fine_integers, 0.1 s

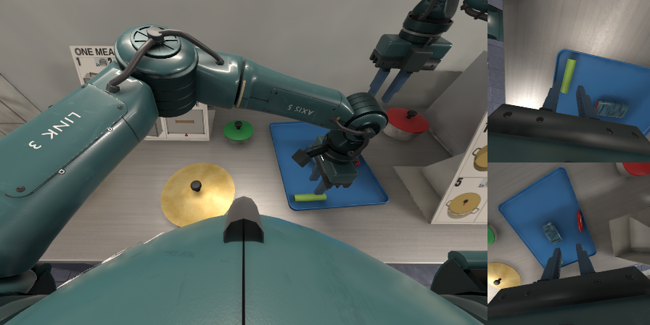R 500 -333 234, 0 0 -100, -13 -99 0, 28. L 339 -188 84, 0 0 -100, 100 6 0, 31. Base. Head 0 52. Camera 104 0 474, 62 0 -79, 0 -100 0
49980,-33312,23394,31320,-2109,-57,2829,33945,-18840,8432,-21553,-22830,-39,3062,0,0,0,-7,9068

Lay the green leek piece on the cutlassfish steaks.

49990,-33293,23372,31308,-2110,-54,2829,33800,-19244,6133,-21611,-22841,-20,3062,0,8,0,-12,9065
